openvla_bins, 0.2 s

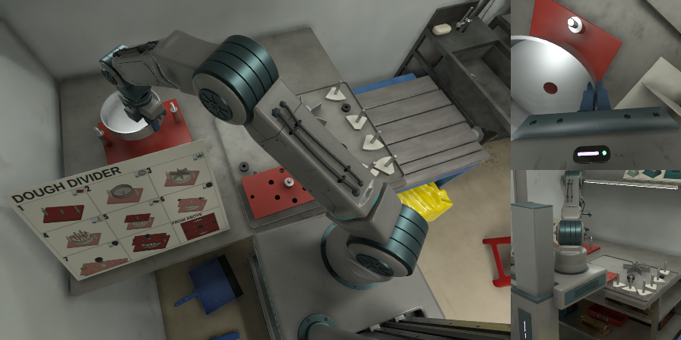R -292 -128 809, -1 43 90, 83 51 -23, 4. Base. Camera 809, 2 -43 -90

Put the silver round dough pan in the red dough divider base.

127 134 139 128 128 128 0 128 128 128
